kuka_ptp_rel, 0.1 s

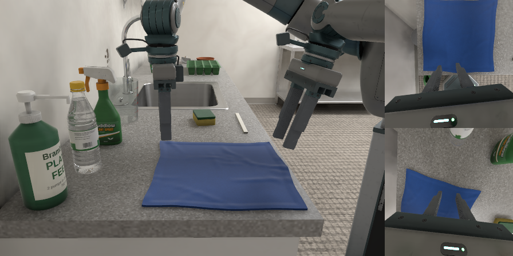R joints -39 130 21 108 -65 60 -110, 541 -430 92, -1 0 -100, -61 -79 1, 45. L joints 95 -6 -88 116 -101 87 -95, 403 -189 103, 22 -18 -96, -61 -79 1, 45. Torso joints 707. Camera 978 90 354, -67 -66 -35, -70 71 0

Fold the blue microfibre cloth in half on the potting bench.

R: PTP_REL {A1 -1.44, A2 0.55, A3 0.00, A4 -0.71, A5 0.27, A6 -0.98, A7 1.85}
L: PTP_REL {A1 -0.77, A2 -0.85, A3 -1.47, A4 0.74, A5 -2.27, A6 -0.79, A7 -0.43}
